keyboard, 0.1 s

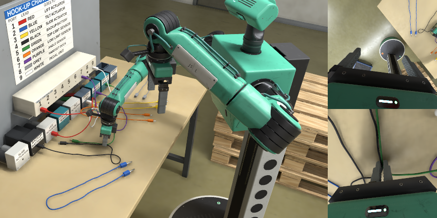R -188 1145 1387, -12 99 0, 3 0 100, 7. L 23 565 897, 0 100 0, -25 0 97, 110. Base. Camera 1968, 4 56 83, 100 -8 0

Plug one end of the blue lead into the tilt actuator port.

R> d7 f1 s6 e1 x6
